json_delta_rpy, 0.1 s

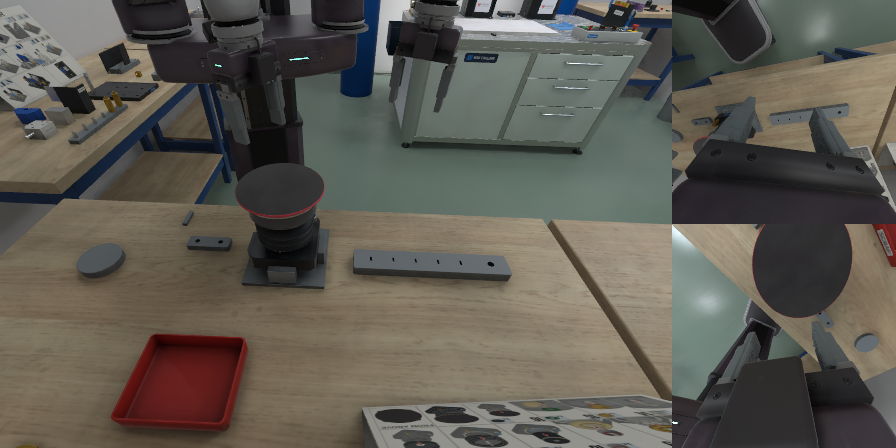R 331 -40 258, 3 6 -100, 60 -80 -3, 75. L 328 257 272, 2 -6 -100, 66 75 -3, 76. Base. Camera 851 -71 499, -69 23 -68, 30 95 2

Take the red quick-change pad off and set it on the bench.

{"right": {"position": {"x": 4.9, "y": -6.7, "z": -0.8}, "rotation": {"roll": 0.5, "pitch": -0.2, "yaw": 3.4}}, "left": {"position": {"x": 5.9, "y": -11.1, "z": -3.1}, "rotation": {"roll": -0.4, "pitch": -0.1, "yaw": -3.7}, "grip": 0.78}}
